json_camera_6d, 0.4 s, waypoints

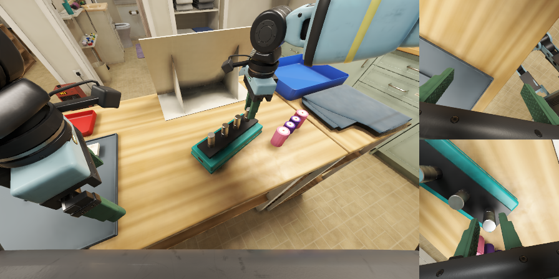R 128 -91 445, 0 64 77, -7 -77 64, 32. L -184 79 243, 0 64 77, 66 58 -47, 110. Base. Head 0 51. Camera 385, 0 -63 -77
{"right": {"position": [0.128, -0.091, 0.445], "rotation": [-0.998, 0.052, -0.041, -0.066, -0.769, 0.635], "gripper": 0.032}, "left": {"position": [-0.184, 0.079, 0.243], "rotation": [0.748, -0.511, 0.423, 0.664, 0.579, -0.474], "gripper": 0.110}, "base": [0.000, 0.000, 0.000], "head": [0.000, 0.885]}

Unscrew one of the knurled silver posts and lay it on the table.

{"right": {"position": [0.128, -0.083, 0.455], "rotation": [-0.998, 0.052, -0.042, -0.067, -0.768, 0.636], "gripper": 0.032}, "left": {"position": [-0.184, 0.080, 0.243], "rotation": [0.748, -0.511, 0.423, 0.664, 0.578, -0.474], "gripper": 0.110}, "base": [0.000, 0.000, 0.000], "head": [0.000, 0.884]}
